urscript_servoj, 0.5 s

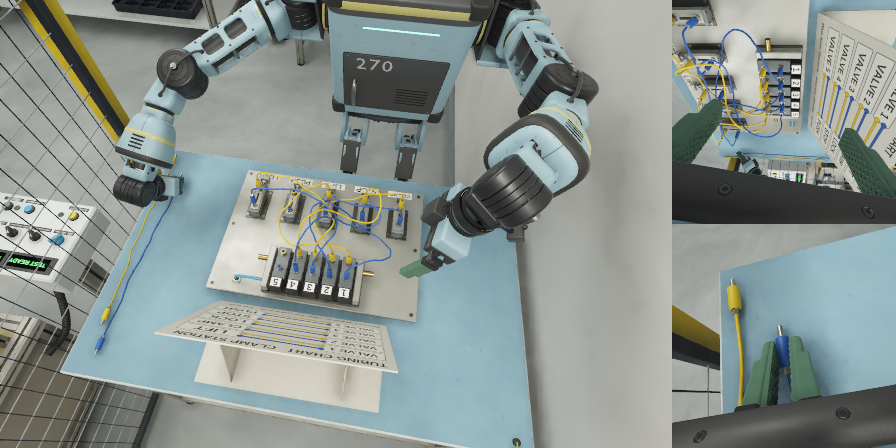R joints 79 56 -95 45 90 -104 -10, 331 -593 10, -71 0 -70, 0 100 -1, 11. L joints 116 10 -81 40 109 -96 -70, 619 75 342, -9 -37 -93, 97 -25 1, 110. Torso joints 475. Base. Camera 943 -26 911, -51 -7 -86, -15 99 1
servoj([1.3845, 0.9688, -1.6500, 0.7927, 1.5671, -1.8147, -0.1780]) # right
rq_move(228) # right
servoj([2.0240, 0.1716, -1.4185, 0.7052, 1.9051, -1.6702, -1.2256]) # left
rq_move(1) # left
set_torso([0.475])
set_base([0.000, 0.000, 0.0000])

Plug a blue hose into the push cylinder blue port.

servoj([1.4779, 1.1777, -1.6023, 1.1943, 1.5211, -1.8425, -0.0659]) # right
rq_move(255) # right
servoj([2.0243, 0.1722, -1.4184, 0.7068, 1.9050, -1.6700, -1.2245]) # left
set_base([0.000, 0.000, -0.0001])
